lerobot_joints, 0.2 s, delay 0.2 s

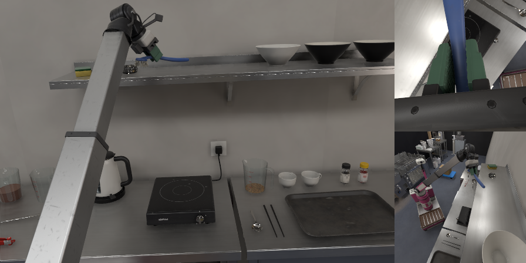R joints -36 131 342 351 -24 -98 -151, 807 535 694, 64 -4 -77, -7 -100 0, 17. Camera 43 -448 804, 66 68 -32, 70 -71 -4
{"j1.pos": -35.8, "j2.pos": 131.4, "j3.pos": 342.1, "j4.pos": 350.7, "j5.pos": -24.2, "j6.pos": -97.8, "j7.pos": -150.9, "grip.pos": 18}

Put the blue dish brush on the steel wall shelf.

{"j1.pos": -35.7, "j2.pos": 128.4, "j3.pos": 370.3, "j4.pos": 378.7, "j5.pos": -24.1, "j6.pos": -94.9, "j7.pos": -149.6, "grip.pos": 10}
